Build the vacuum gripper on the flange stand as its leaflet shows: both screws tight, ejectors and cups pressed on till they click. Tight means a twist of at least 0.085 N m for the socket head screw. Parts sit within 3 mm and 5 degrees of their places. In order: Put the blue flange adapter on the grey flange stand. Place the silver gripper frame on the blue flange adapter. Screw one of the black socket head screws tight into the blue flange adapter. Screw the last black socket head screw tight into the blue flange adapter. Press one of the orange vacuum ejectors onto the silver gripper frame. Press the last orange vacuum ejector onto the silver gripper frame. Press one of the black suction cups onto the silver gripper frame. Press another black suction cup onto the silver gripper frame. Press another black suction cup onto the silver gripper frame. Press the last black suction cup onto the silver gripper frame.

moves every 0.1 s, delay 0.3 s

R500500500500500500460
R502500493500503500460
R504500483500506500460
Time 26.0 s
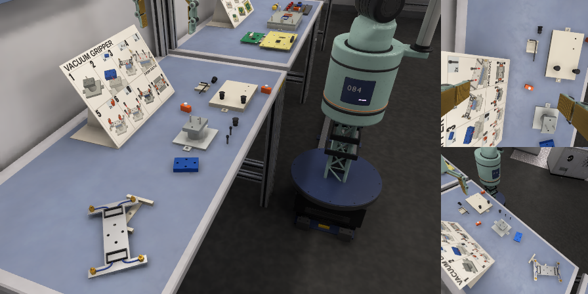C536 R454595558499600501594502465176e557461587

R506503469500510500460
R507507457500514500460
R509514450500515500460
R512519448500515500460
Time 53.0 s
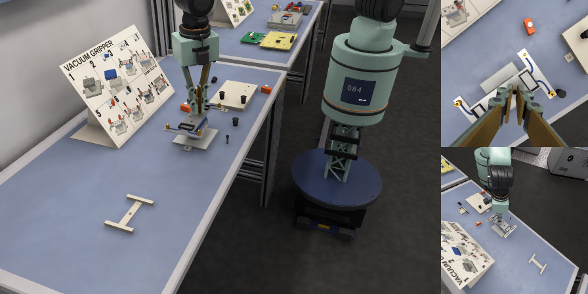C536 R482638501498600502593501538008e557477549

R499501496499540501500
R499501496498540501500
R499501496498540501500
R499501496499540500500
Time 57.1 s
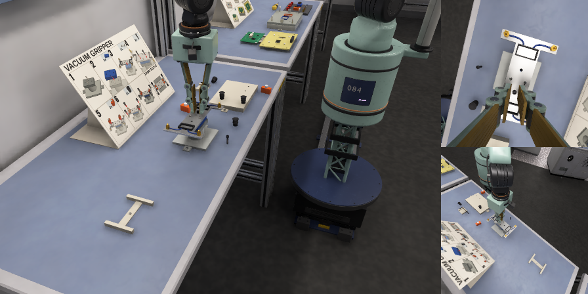C536 R482637500501600499401501512016e557476549

R500500500501460500500
R500501499500460500500
R500500500500460499500
R500500500500460499500
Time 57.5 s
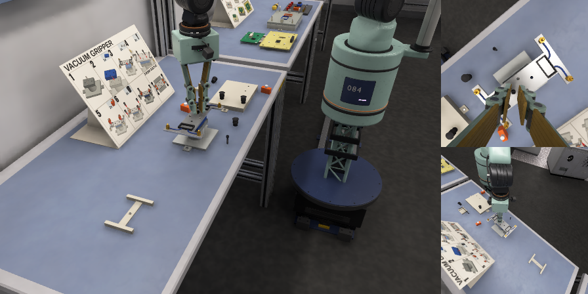C536 R482637500501600500412501452016e557476549

R499500500500461500500
R500500500500461500500
R500500500500460500500
R500500500500460500500
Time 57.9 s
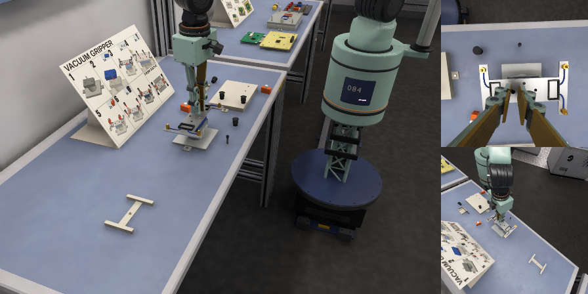C536 R482637500501600501457502410016e557476549

R500500500500460500500
R500500500500461500500
R500501500501461500500
R500501500501460500500
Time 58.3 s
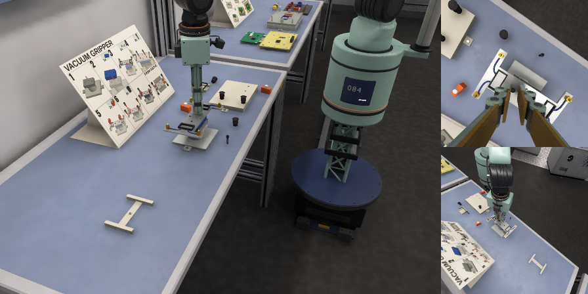C536 R482637500500600502517502401016e557476549

R500500500500460500500
R500500500500461500500
R500500500500460500500
R500501500500460500500
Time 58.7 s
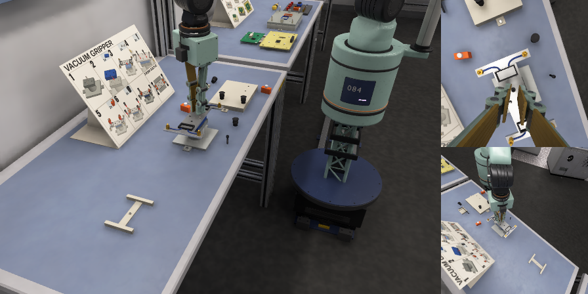C536 R482637500499600502571502430016e557477549

R500500500500461500500
R500500500500461500500
R500500500500460500500
R499500500500460500500
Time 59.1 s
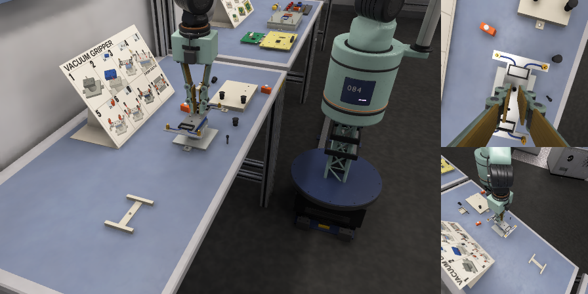C536 R482637500498600501599502484016e557477549

R499499500500460500500
R500500500500460500500
R500500500500461500500
R500501500501461500500
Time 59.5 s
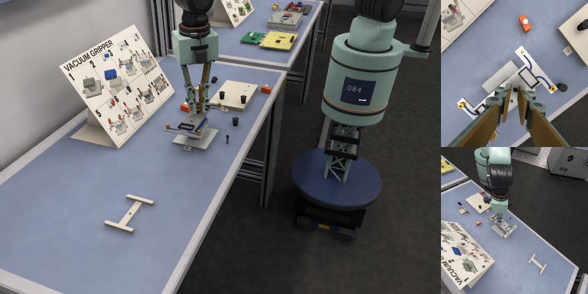C536 R482637500498600500590502544016e557477549

R500501500500460500500
R499501500500460500500
R499501500500461500500
R500500500500461500500
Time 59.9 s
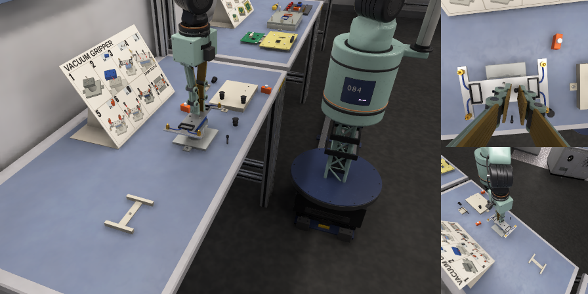C536 R482637500498600499548501588016e557477549

R500500500500460500500
R500502500500471500500
R500505500500488500500
R500505500500498500500
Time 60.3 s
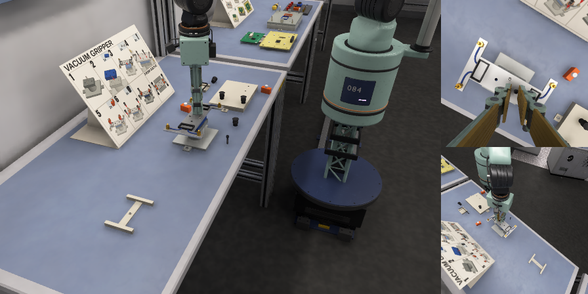C536 R482637500499600499488501599016e557477549

R500503500500500500484
hold
hold
hold
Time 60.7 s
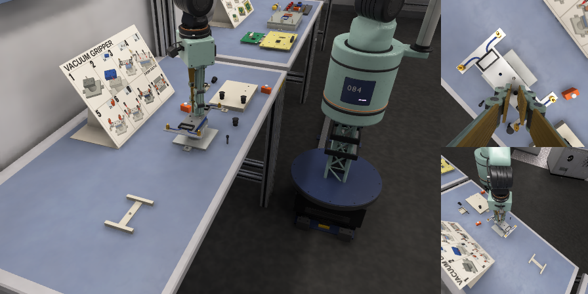C536 R482639500500600498462501593016e556477549

hold
hold
hold
R501499498500511500500
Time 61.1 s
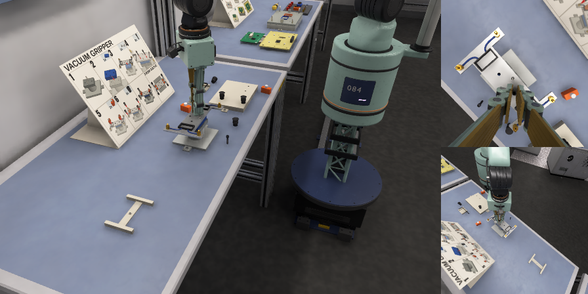C536 R482639500500600499462501593009e556477549

R501499498499528500500
R502499498499538500500
R502499497499540500500
R502499497500540500500
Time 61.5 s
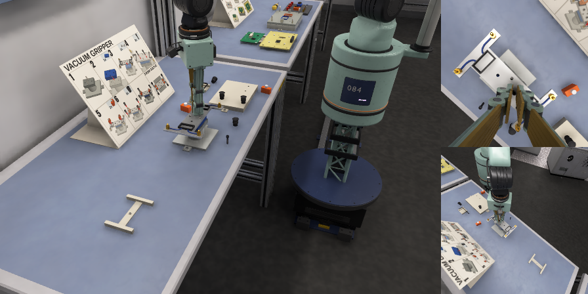C536 R482639500499600499475501597008e556478549

R502499497499540500500
R502499496499540500500
R501499496499541500500
R501499496499541499500
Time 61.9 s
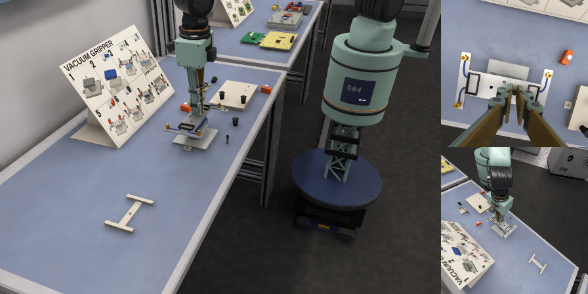C536 R481639501498600500534501594008e557477549

R501499495498540500500
R501499495498540500500
R501499495498541501500
R500499495498541500500
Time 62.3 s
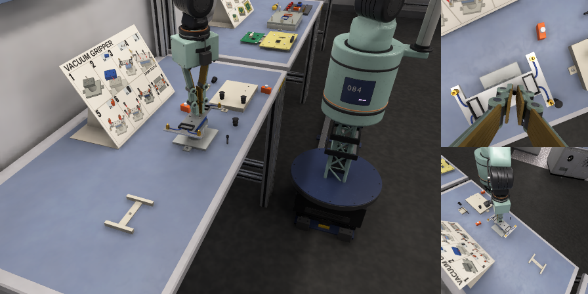C536 R481639501498600502582501557008e556478548

R500499495498540500500
R500499495498540500500
R500499495499540501500
R499499495499540500500
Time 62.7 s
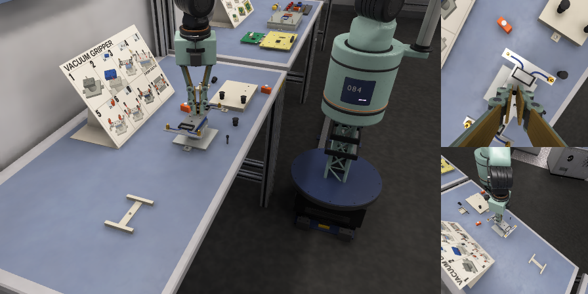C536 R482639501498600502600502498008e557477549

R499499495498541500500
R499499495498541501500
R499499495499540502500
R499498495499540501500
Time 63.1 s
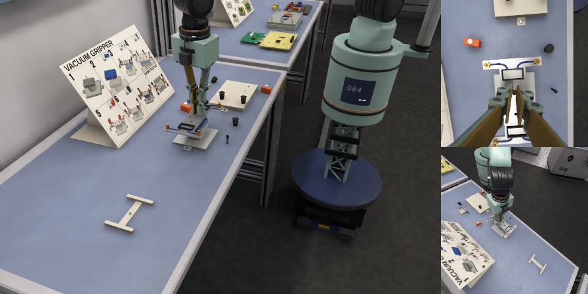C536 R482639501500600503581502441008e556478548

R499498496498541500500
R499499496498541501500
R499499496498540501500
R498499496498540501500
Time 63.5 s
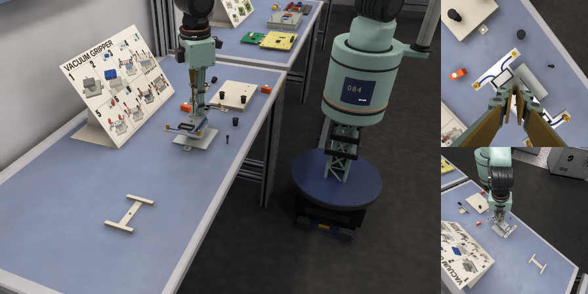C536 R482639501500600504531503405008e557478548

R498499496499540500500
R498499496499541501500
R499499497499541501500
R499499497499541501500
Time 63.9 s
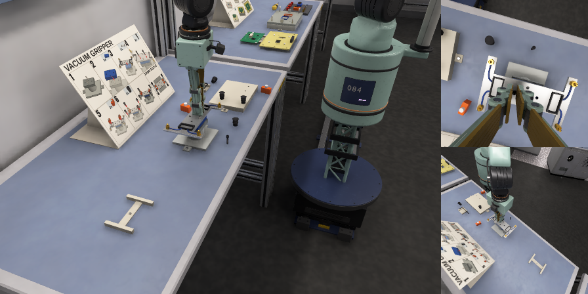C536 R482639501501600502470503405008e556478549

R499499497499540501500
R499499497499540501500
R499499497499541501500
R499499497500541500500
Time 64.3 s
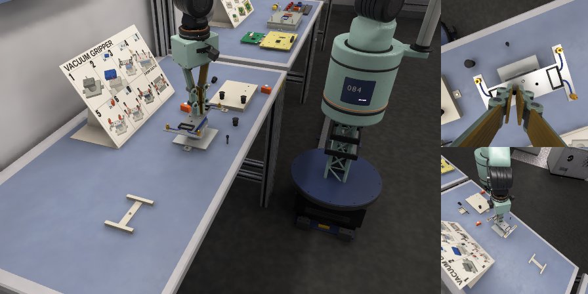C536 R482639501502600501421502439008e556478549

R500499497499541500500
R500499498499541501500
R500499498500540501500
R500499498500540500500
